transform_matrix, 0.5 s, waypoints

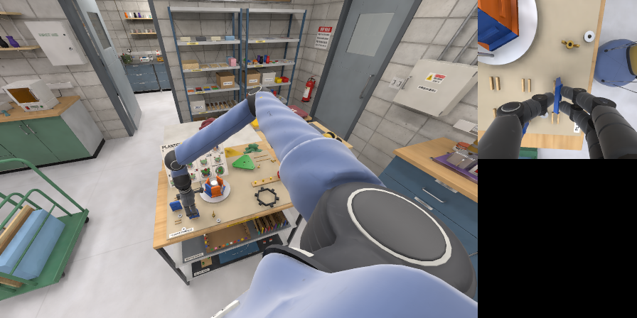R 664 -193 953, 1 0 -100, -92 40 -1, 7, tips 0 -16 177, 15 14 178, -15 13 179. Base. Camera 122 -63 1753, 57 -50 -65, -66 -75 0
matrix: -0.399 -0.917 0.007 0.664 -0.917 0.399 0.001 -0.193 -0.004 -0.006 -1.000 0.953; gripper: 0.007; thumb: 0.000 -0.016 0.177; index: 0.015 0.014 0.178; middle: -0.015 0.013 0.179
base: 0.000 0.000 0.000

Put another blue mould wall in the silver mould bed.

matrix: -0.399 -0.917 0.007 0.664 -0.917 0.399 0.001 -0.193 -0.003 -0.006 -1.000 0.953; gripper: 0.000; thumb: 0.000 -0.001 0.171; index: 0.015 0.004 0.174; middle: -0.015 0.001 0.174
